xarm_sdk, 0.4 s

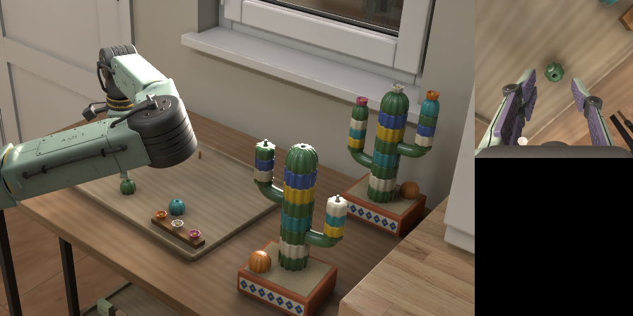R 639 55 80, 0 0 -100, -78 -63 0, 49. Base. Camera -208 -955 860, 67 54 -50, 64 -77 3
arm.set_servo_cartesian([638.9, 55.2, 80.3, -180.0, -0.1, -50.8])
arm.set_gripper_position(344)
base.move(0.0, 0.0, 0.0)

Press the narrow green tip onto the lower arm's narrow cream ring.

arm.set_servo_cartesian([639.2, 54.0, 39.2, -180.0, -0.1, -50.8])
